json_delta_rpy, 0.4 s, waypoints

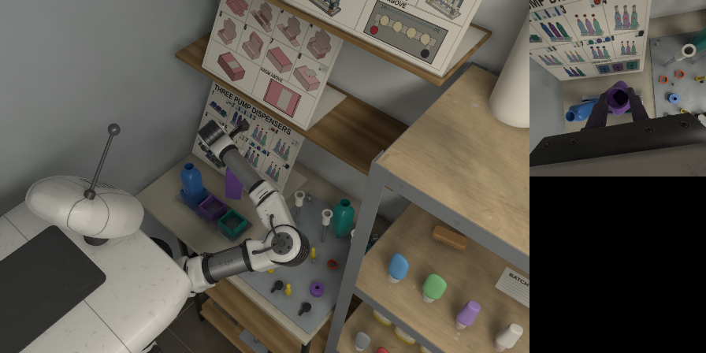R 674 132 283, 42 10 -90, 13 -99 -5, 33. Base. Camera 5 -603 1423, 46 43 -78, 67 -74 -1

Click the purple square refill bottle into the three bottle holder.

{"arm": {"position": {"x": -52.4, "y": 67.5, "z": -47.0}, "rotation": {"roll": -1.7, "pitch": -0.7, "yaw": -24.0}, "grip": 0.00}}
